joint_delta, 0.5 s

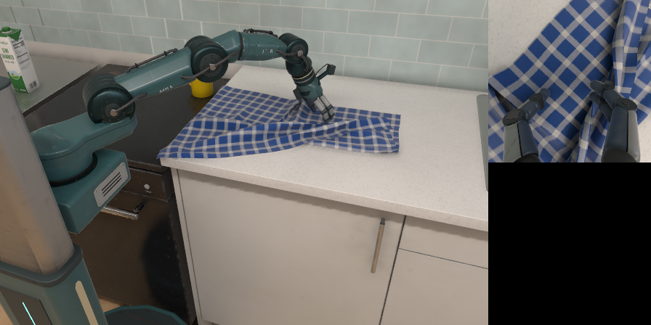R joints 24 21 69 33 -2 53 87, 575 -459 89, 27 -32 -91, -67 -74 6, 56, tips 0 -36 122, 10 35 123, -10 34 123. Torso joints 695. Camera -503 -665 699, 75 31 -58, 36 -93 -4

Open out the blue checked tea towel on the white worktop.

R496498520500496477507501t500500500i500500500m500501500
